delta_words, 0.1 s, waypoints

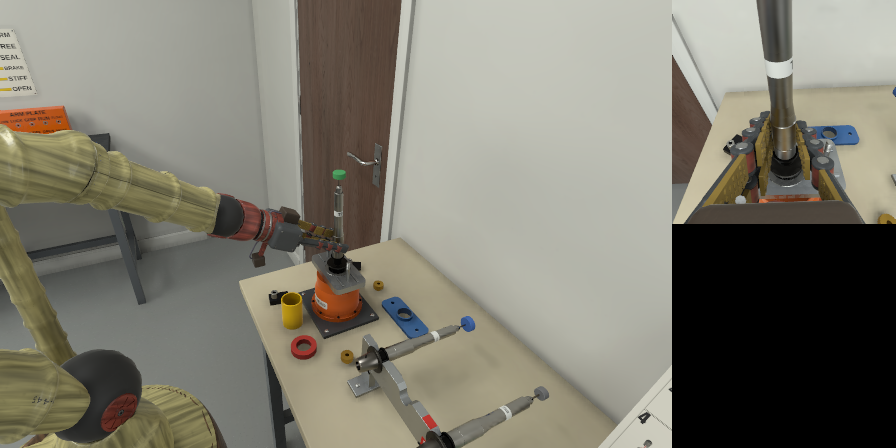R 9 489 738, 79 47 40, 45 1 -89, 25. Camera 1506, 1 51 86, 100 -2 0

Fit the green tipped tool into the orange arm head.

R left 1 down 10 near 1 tipnear 1 close 15
